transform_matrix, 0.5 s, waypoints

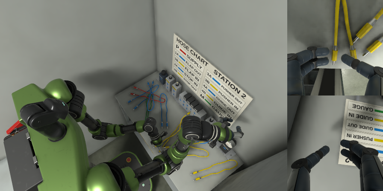R 644 -297 492, 82 0 -57, -15 97 -21, 24, tips 0 -21 145, 12 20 147, -12 20 147. L 388 -55 12, 0 0 -100, -7 -100 0, 23, tips 0 20 129, 12 -19 131, -12 -19 131. Base. Camera 212 -380 1277, 22 48 -85, 83 -54 -10
right matrix: -0.554 -0.150 0.819 0.644 -0.259 0.966 0.002 -0.297 -0.791 -0.212 -0.574 0.492; gripper: 0.024; thumb: 0.000 -0.021 0.145; index: 0.012 0.020 0.147; middle: -0.012 0.020 0.147
left matrix: 0.998 -0.066 0.002 0.388 -0.066 -0.998 0.003 -0.055 0.001 -0.003 -1.000 0.012; gripper: 0.023; thumb: 0.000 0.020 0.129; index: 0.012 -0.019 0.131; middle: -0.012 -0.019 0.131
base: 0.000 0.000 0.000

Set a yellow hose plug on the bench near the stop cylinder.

right matrix: -0.554 -0.150 0.819 0.644 -0.259 0.966 0.002 -0.296 -0.791 -0.212 -0.574 0.492; index: 0.012 0.019 0.147
left matrix: 0.998 -0.066 0.004 0.388 -0.066 -0.998 0.001 -0.055 0.003 -0.002 -1.000 0.001; thumb: 0.000 0.021 0.129; index: 0.012 -0.020 0.131; middle: -0.012 -0.020 0.131
